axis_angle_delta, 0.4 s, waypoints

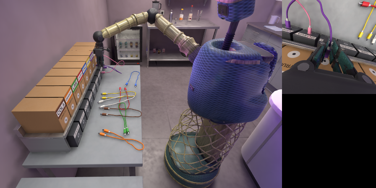R 838 -453 1042, 10 -1 -100, 14 99 0, 15. Base. Camera 675 780 1637, -12 -78 -61, -99 15 1

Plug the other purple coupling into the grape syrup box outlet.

position: 0.8 0.1 0.0; rotation: 0.47 -0.87 -0.17 0.2; gripper: 0.0
base: 0.0 0.0 0.0
